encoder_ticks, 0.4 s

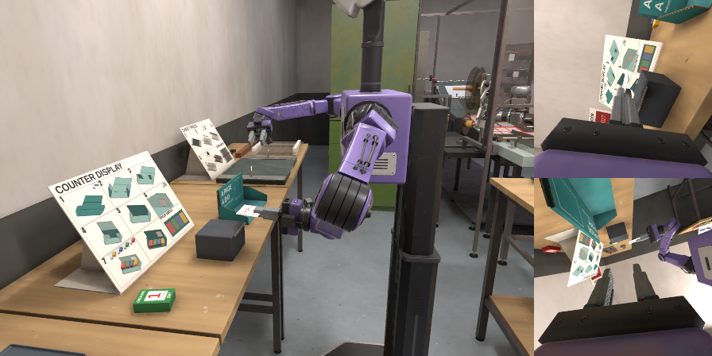R joints 95 82 79 108 -3 -75 -57, 451 -217 1131, 0 92 -39, -99 5 11, 36. L joints 43 70 66 138 -107 103 -7, 370 193 997, 99 -11 8, 8 -1 -100, 0. Torso joints 829. Base. Camera 178 1159 1374, 16 -95 -27, -99 -16 -3
3134,2981,2947,3280,2012,1193,1405,36,2541,2842,2797,3621,833,3218,1972,0,829,0,0,2048

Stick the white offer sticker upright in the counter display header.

3120,2986,2922,3291,2053,1215,1493,33,2488,2675,2863,3589,744,3282,1831,0,830,0,0,2048
